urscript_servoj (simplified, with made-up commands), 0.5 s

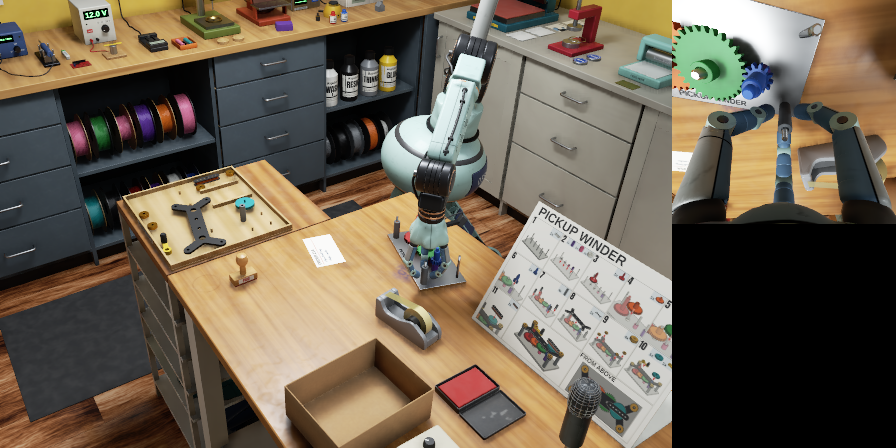R joints 79 53 68 11 57 -19, 97 -626 850, -1 -1 -100, 41 -91 0, 26, tips 0 -21 146, 19 11 146, -18 10 146. Torso joints 233. Base. Camera 481 -1831 1824, -38 74 -56, 89 46 1
servoj([1.3701, 0.9276, 1.1919, 0.1860, 0.9894, -0.3261])
rq_move(208)
set_thumb([0.000, -0.021, 0.146])
set_index([0.019, 0.011, 0.146])
set_middle([-0.018, 0.010, 0.146])
set_torso([0.233])
set_base([0.000, 0.000, 0.0000])

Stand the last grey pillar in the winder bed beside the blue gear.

servoj([1.3790, 0.8768, 1.1779, 0.1794, 1.0546, -0.3213])
rq_move(207)
set_index([0.018, 0.011, 0.146])
set_middle([-0.019, 0.011, 0.146])
